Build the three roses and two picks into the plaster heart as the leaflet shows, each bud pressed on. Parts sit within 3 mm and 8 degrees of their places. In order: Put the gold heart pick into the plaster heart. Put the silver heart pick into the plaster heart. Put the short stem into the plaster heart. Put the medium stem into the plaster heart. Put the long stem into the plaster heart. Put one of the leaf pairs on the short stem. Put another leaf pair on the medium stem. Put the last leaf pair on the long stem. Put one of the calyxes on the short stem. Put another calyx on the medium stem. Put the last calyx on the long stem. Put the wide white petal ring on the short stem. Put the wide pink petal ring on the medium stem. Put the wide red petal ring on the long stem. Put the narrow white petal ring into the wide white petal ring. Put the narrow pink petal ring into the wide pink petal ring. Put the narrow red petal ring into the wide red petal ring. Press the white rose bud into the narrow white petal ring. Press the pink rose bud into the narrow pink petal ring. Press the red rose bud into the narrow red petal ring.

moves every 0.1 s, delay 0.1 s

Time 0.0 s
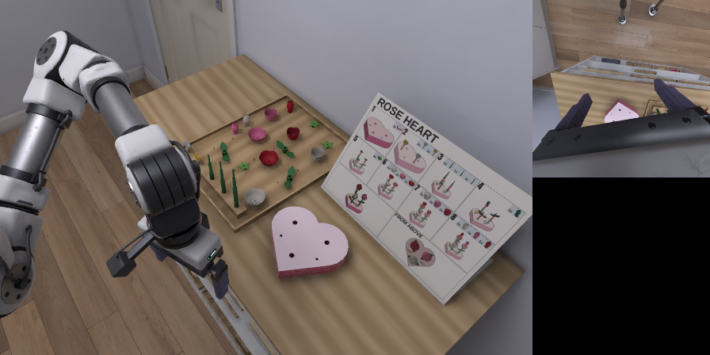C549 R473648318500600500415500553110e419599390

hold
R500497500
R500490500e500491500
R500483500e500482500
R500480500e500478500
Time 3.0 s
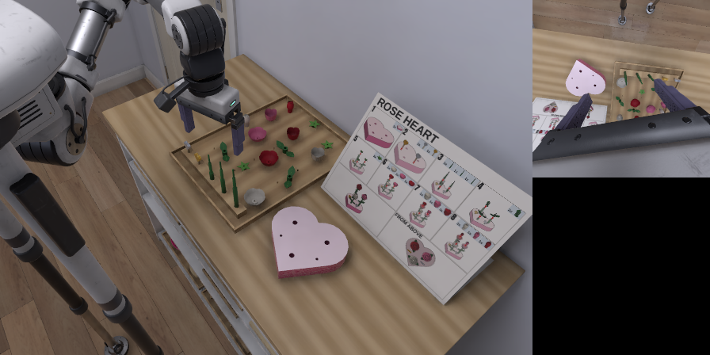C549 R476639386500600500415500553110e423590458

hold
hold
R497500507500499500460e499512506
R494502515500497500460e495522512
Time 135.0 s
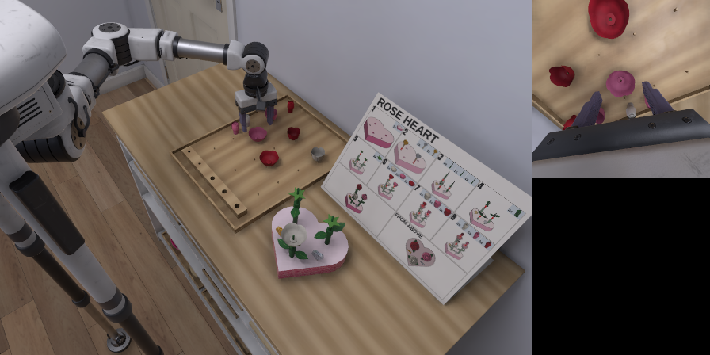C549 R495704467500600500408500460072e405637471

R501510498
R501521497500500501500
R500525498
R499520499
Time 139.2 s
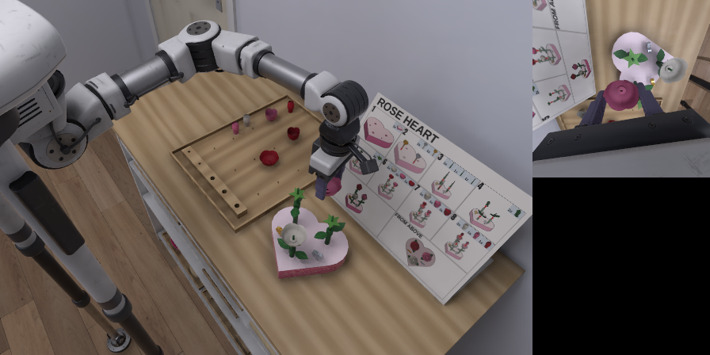C549 R537671379500600500438500422054e468620440

R498507480500499500500
R498505491
hold
hold
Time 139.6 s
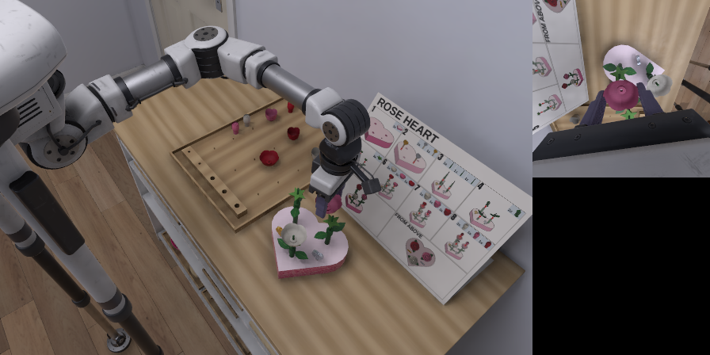C549 R536673371500600500439500421054e472620435

hold
R501500500
R503501499
R504501497
R505501496
R505501497
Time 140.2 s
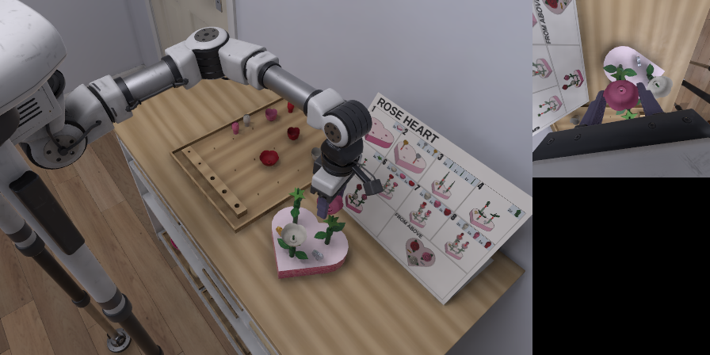C549 R537673370500600500439500421054e473620434

R505501498
R504501497
R503502497
R502504499
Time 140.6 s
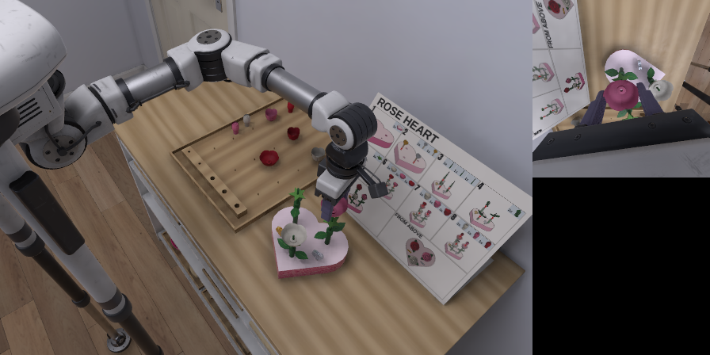C549 R539674369500600500439500421054e474620432

R501506500
R500506500
R500506500
R500506500
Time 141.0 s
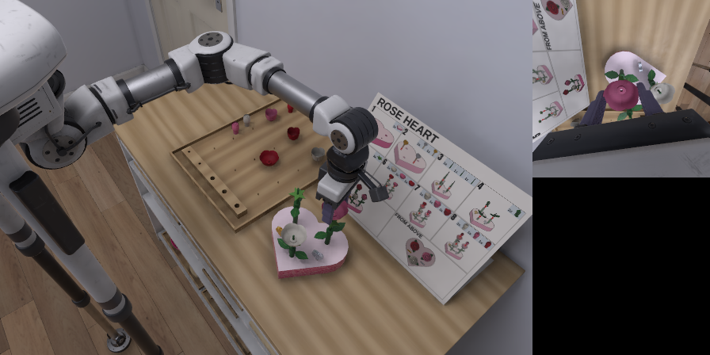C549 R540676368500600500439500421054e475621432

R500506500
R500506500
R500506500
R500505500
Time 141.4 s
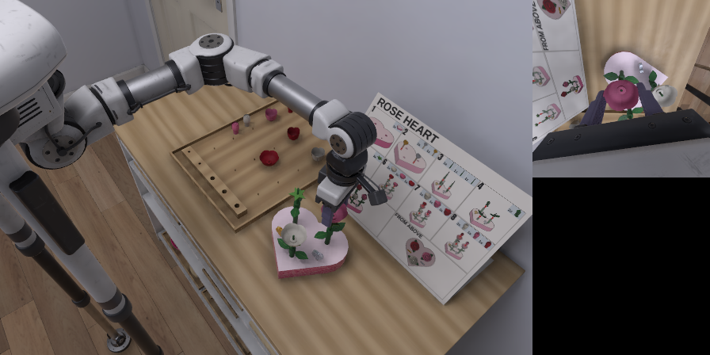C549 R540678368500600500439500421054e475623432

R500505500
R499506500
R500506500
R500504501
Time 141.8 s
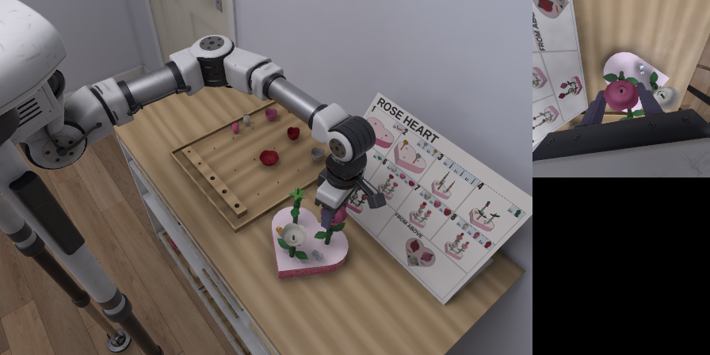C549 R540681368500600500439500421054e475624432

R500502500500500500515
R500501500500500500511
hold
hold
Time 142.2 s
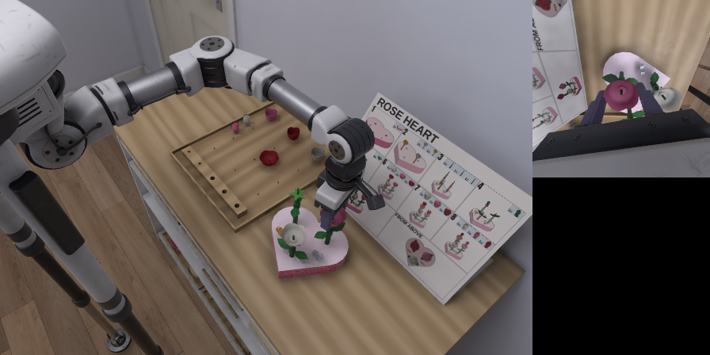C549 R540682369500600500439500421054e475624432

hold
hold
hold
hold
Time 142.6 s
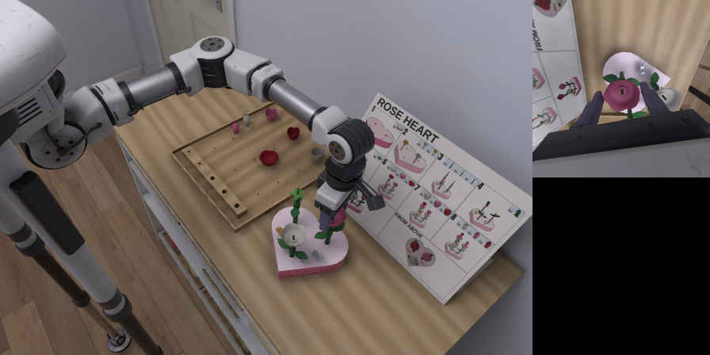C549 R540682369500600500439500421065e475624432

hold
R500491500
R501482500
R501480504
R499482510
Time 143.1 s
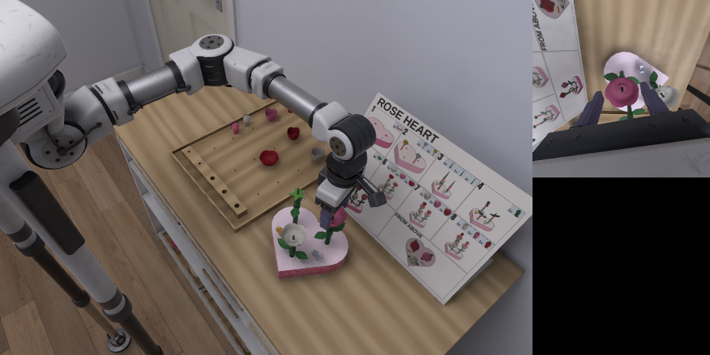C549 R540678369500600500439500421065e475623432

R498482524500499500500
R497483537500498500507
R494489547500497500500
R490496549500497500500
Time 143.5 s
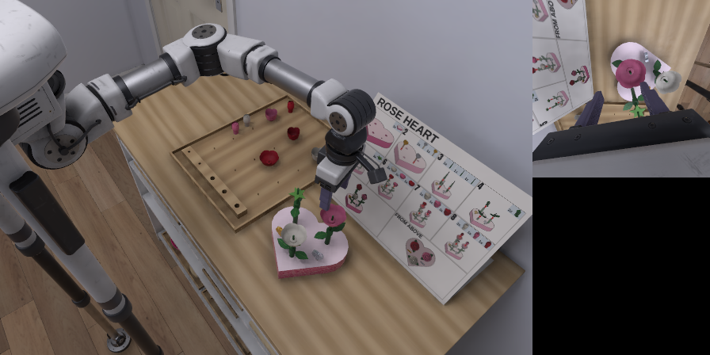C549 R539671378500600500440500420065e470619437

R487505550500497500500e473507530
R485513549500497500500
R483519547500497501500
R481522544500497501500
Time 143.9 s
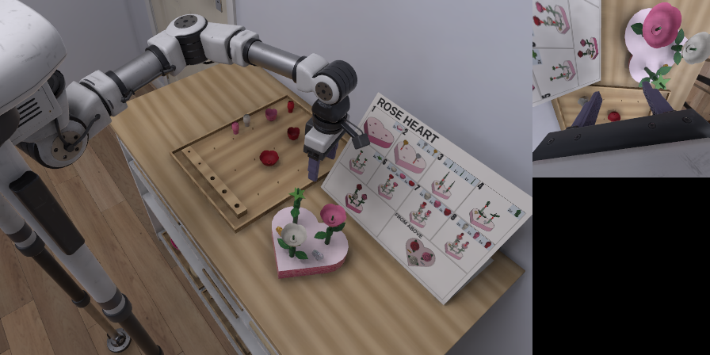C549 R534672399500600500443500418072e459621450

R479524541500497500500
R477525538500497500500
R475528536500497500500
R474530534501497500500
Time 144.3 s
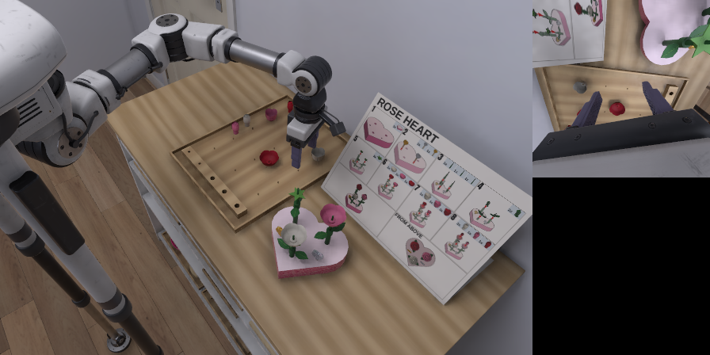C549 R525682417500600499447500415072e445626460

R474532533501497500500
R474531532500497500500
R474528531500497500500
R475524528500498501500
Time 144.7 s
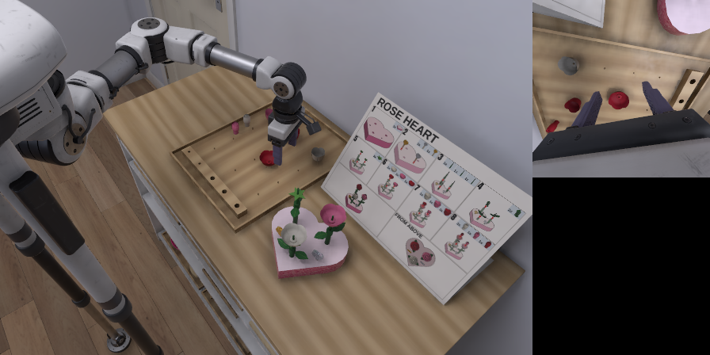C549 R514695431500600500451500413072e430632466

R482519521e478512505
R489514514500499500500
R495508507
hold
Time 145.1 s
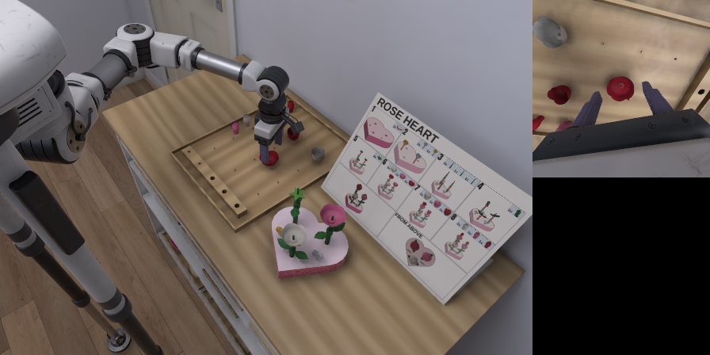C549 R506704440500600500453500412072e420637469

hold
hold
R499502501500498500500
R498506503500495500500
R498511502500495500500
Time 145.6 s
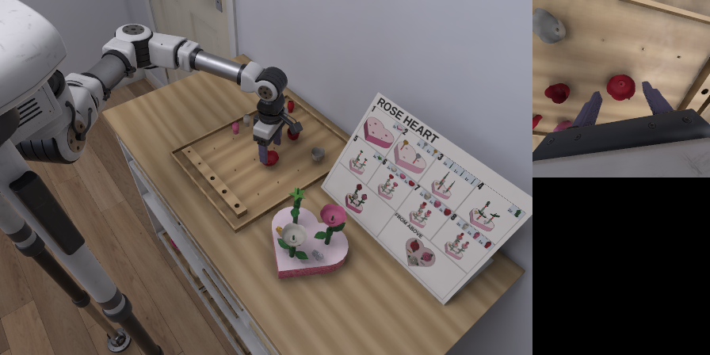C549 R505705441500600500454500411072e420637469

R498515501500496500500
R499517501
R500516501
R501509500
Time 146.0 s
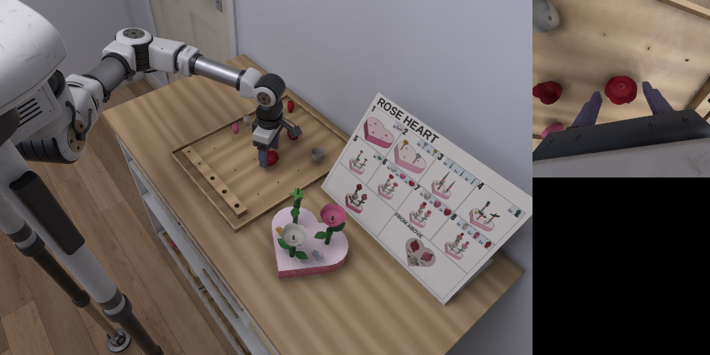C549 R505710442500600500460500409072e419640469

hold
R500500500
R500500500500500500460
R500500500500500500460
R500500500500500500460
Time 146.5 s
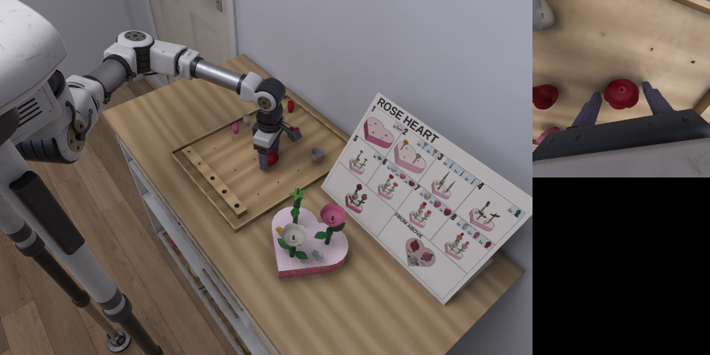C549 R505713442500600500459500409072e419641469

hold
R500500500500500500460
R500500500500500500490
R500500500500500500490
R500500500500500500490
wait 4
R500491499
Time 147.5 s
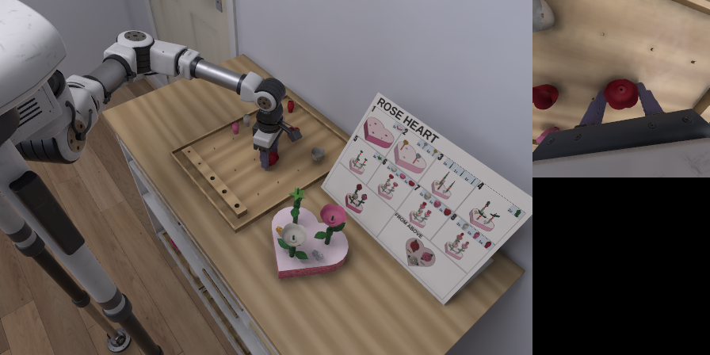C549 R505713442500600500459500409054e419641469

R500480497
R503469486500502500500
R505464473500504500500
R506463464500505501500
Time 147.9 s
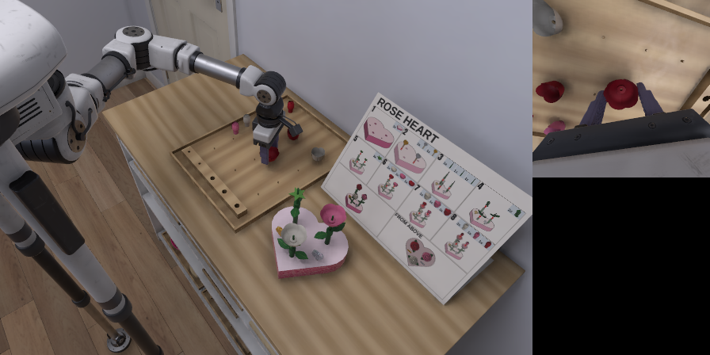C549 R505705439500600500459500409054e420637469

R505464460500506501500
R506465459500506500500
R507465458500506500500
R508466457499506500500
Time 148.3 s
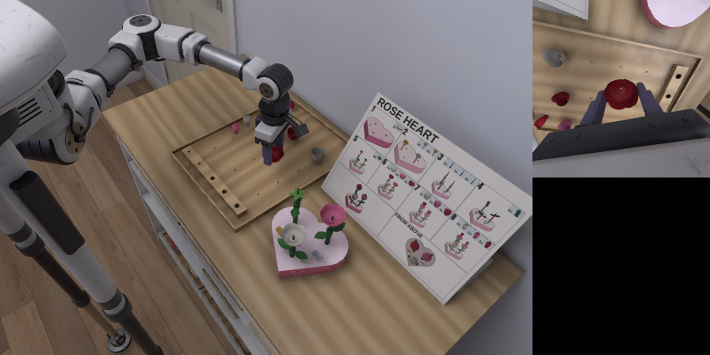C549 R508690423500600500451500413054e428629467

R510466457499507500500e531486486
R512467457500507500500e533486484
R513469458500506500500
R513473460500505500500
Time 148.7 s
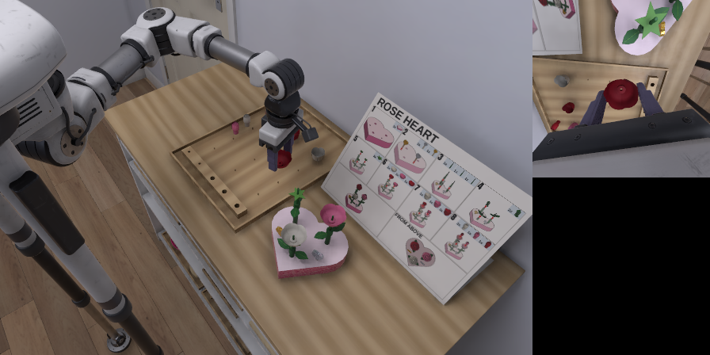C549 R512675405500600500443500418054e441622461

R512477463500505500500
R511487471
R508496481
R505501491
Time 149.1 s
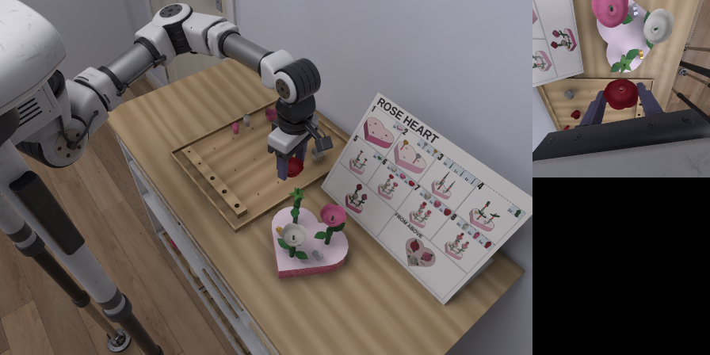C549 R517666389500600501438500422054e453617453

hold
hold
hold
R500500499
R501500497
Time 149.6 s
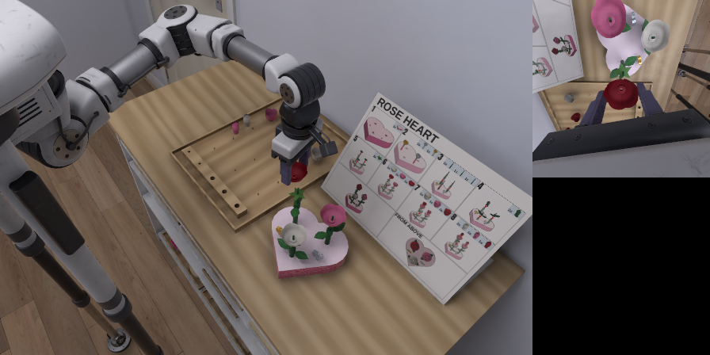C549 R518666387500600500438500422054e455617452

R503501495500501500500
R503501495
R503501495
R503500495
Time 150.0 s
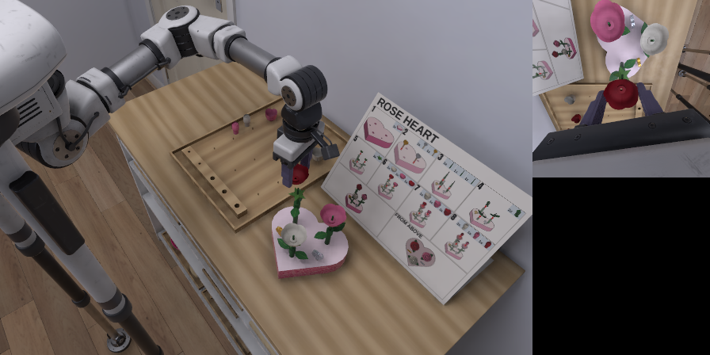C549 R519666385500600500437500422054e457617450

R503500495
R503501495
R503502496
R501504497
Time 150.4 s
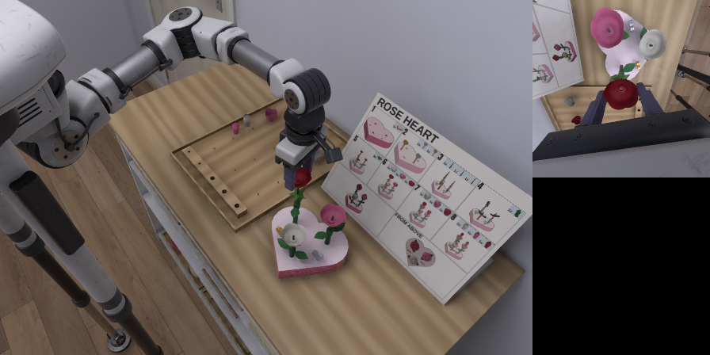C549 R521666383500600500437500422054e459617449

R500505499
R500506500
R500506500
R500506500
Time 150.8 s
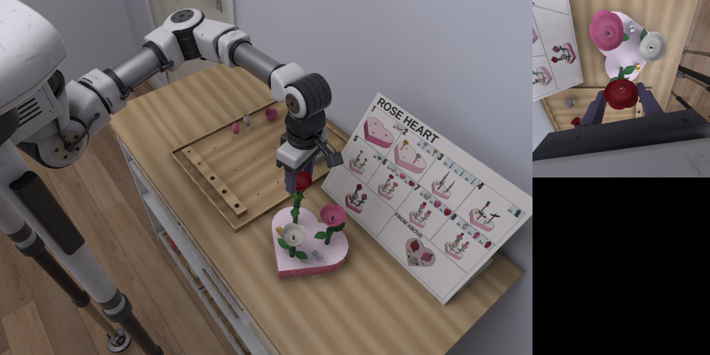C549 R521668383500600500437500422054e459617449

R500506500
R500506500
R500506500
R500505500
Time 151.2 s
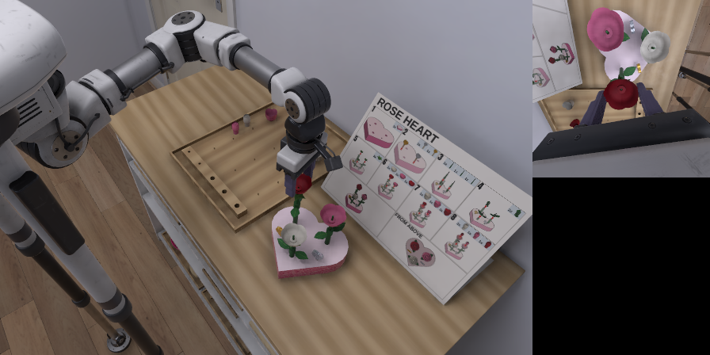C549 R521671383500600500437500422054e459619449

R500505500
R500506500
R500506499
R500505499
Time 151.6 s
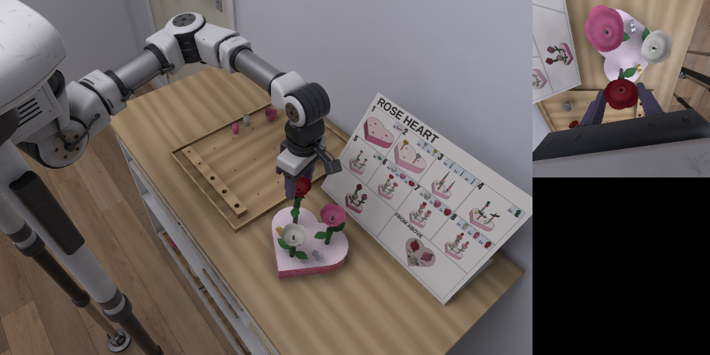C549 R521673383500600500437500422054e459620449

R500503500500500500514
R500502500500500500511
hold
hold
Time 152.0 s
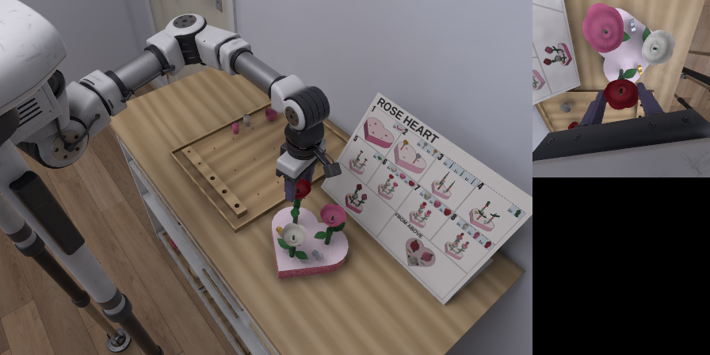C549 R521675383500600500437500422054e459620449

hold
hold
hold
hold
R500490501
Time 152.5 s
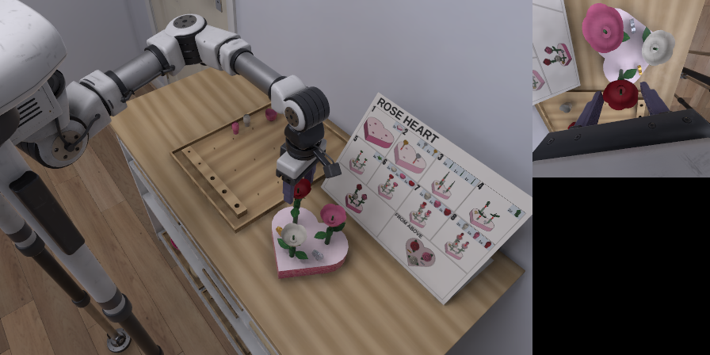C549 R521675382500600500437500422065e459621449

R501480503
R503475511
R504476522499501499500
R507486537498503499500
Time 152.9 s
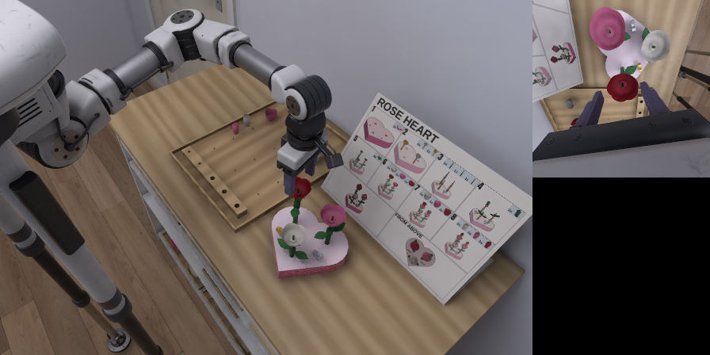C549 R521668384500600500437500422065e458617449

R509498548498505498492
R511512551498505498500e480516517
R514522548498505498500
R515530545498505498500
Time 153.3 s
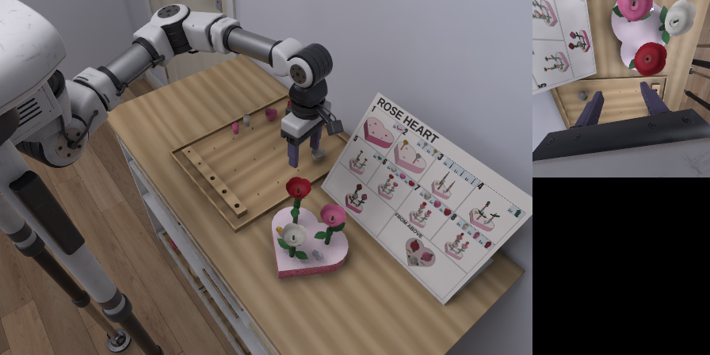C549 R525666402503600497433500426059e450619456

R515533543498505497500
R514534542498505497500
R514535541498505498500
R515535539499505498500
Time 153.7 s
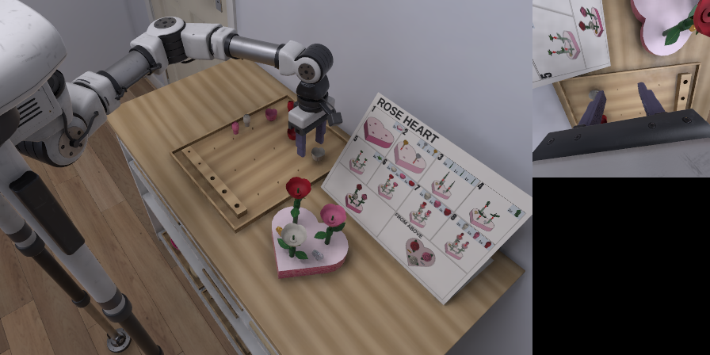C549 R531680421505600493427499432057e444628460

R516535538499505497500
R516533537498505498500
R516530534498504498500
R512525525
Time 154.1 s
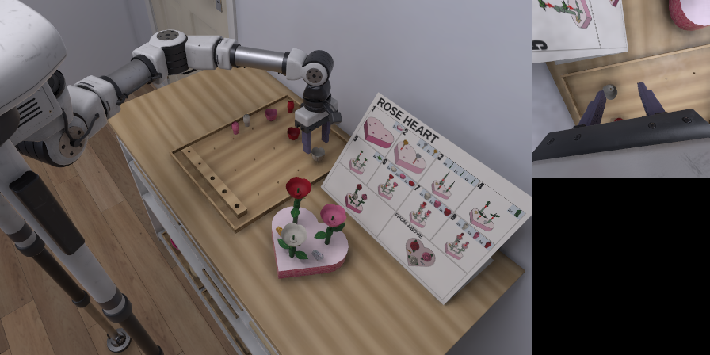C549 R537695438507599490422499437057e444637460

R507518515500501499500
R504509506
hold
hold
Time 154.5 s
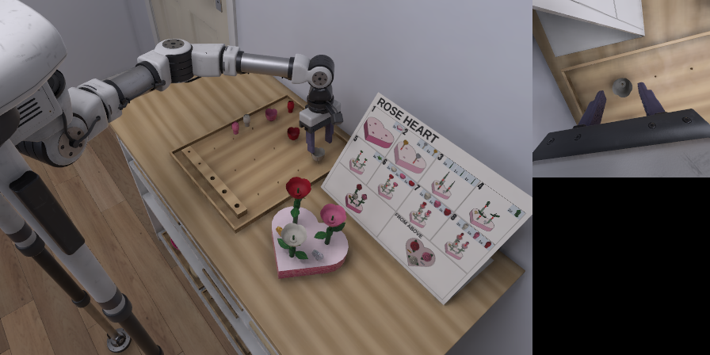C549 R541703445508599489421500439057e446641458

hold
R500507498
R500514497
R500516497
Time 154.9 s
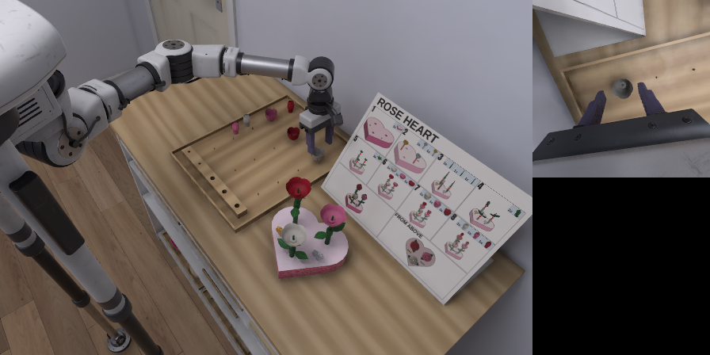C549 R541705445508599489421500439057e446641458

R500514499
R500508500
hold
hold
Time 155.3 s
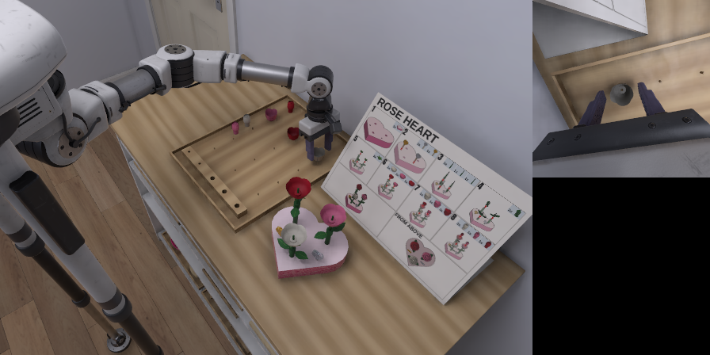C549 R541709444508599489421500439057e446644458

R500500500501500500460
R500500500501500500460
R500500500500500500460
hold
R500500500500500500460
